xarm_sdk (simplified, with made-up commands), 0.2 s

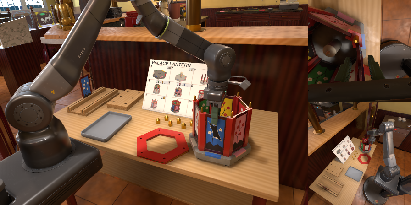R 463 -427 196, 0 0 -100, -99 -12 0, 34. Base. Camera -222 -630 610, 74 51 -44, 54 -84 -7
arm.set_servo_cartesian([462.5, -427.0, 195.9, 179.7, 0.0, -83.4])
arm.set_gripper_position(264)
base.move(0.0, 0.0, 0.0)

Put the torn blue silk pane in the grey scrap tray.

arm.set_servo_cartesian([462.3, -427.2, 196.0, 179.7, 0.1, -83.4])
arm.set_gripper_position(1)
base.move(0.0, 0.1, 0.0)
